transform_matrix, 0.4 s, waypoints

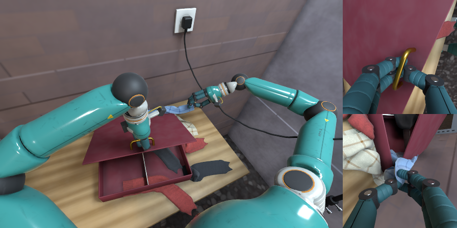R 578 -205 890, 29 77 -58, 21 54 82, 0, tips 0 -1 145, 12 3 147, -12 2 145. L 424 85 980, 6 -8 -100, -100 -5 -5, 0, tips 0 2 142, 12 4 143, -12 4 144. Base. Camera 149 163 1447, 56 -35 -75, -44 -89 8
right matrix: -0.935 0.205 0.288 0.578 0.354 0.537 0.766 -0.205 0.002 0.818 -0.575 0.890; gripper: 0.000; thumb: 0.000 -0.001 0.145; index: 0.012 0.003 0.147; middle: -0.012 0.002 0.145
left matrix: 0.042 -0.998 0.055 0.424 -0.996 -0.047 -0.081 0.085 0.083 -0.052 -0.995 0.980; gripper: 0.000; thumb: 0.000 0.002 0.142; index: 0.012 0.004 0.143; middle: -0.012 0.004 0.144
base: 0.000 0.000 0.000

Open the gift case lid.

right matrix: -0.982 0.111 0.156 0.579 0.191 0.563 0.804 -0.183 0.002 0.819 -0.574 0.893; thumb: 0.000 0.030 0.121; index: 0.012 -0.026 0.130; middle: -0.012 -0.021 0.132
left matrix: 0.103 -0.993 0.053 0.419 -0.991 -0.107 -0.079 0.086 0.084 -0.044 -0.995 0.981; thumb: 0.000 -0.022 0.125; index: 0.012 0.023 0.131; middle: -0.012 0.023 0.132
